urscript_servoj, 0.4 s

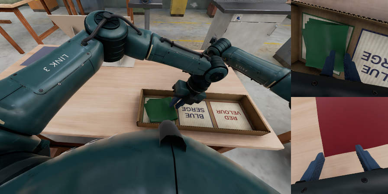R joints 74 32 -78 74 -126 62 42, 673 -185 52, 57 5 -82, 9 -100 0, 70. L joints 97 -12 -109 75 102 -92 -91, 391 -66 42, -4 34 -94, 9 -93 -34, 20. Torso joints 363. Base. Head 10 52. Camera 103 13 444, 61 11 -79, 17 -98 0
servoj([1.2968, 0.5576, -1.3601, 1.2937, -2.2005, 1.0837, 0.7247]) # right
rq_move(93) # right
servoj([1.6885, -0.2119, -1.9102, 1.3035, 1.7876, -1.6052, -1.5808]) # left
rq_move(208) # left
set_torso([0.363])
set_base([0.000, 0.000, 0.0000])
set_head([0.1751, 0.9075])

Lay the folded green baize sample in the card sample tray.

servoj([1.2974, 0.5576, -1.3600, 1.2943, -2.2004, 1.0849, 0.7250]) # right
servoj([1.7435, -0.0433, -1.8175, 1.5039, 1.7737, -1.4902, -1.5415]) # left
set_base([0.000, 0.000, 0.0001])
set_head([0.1728, 0.9067])
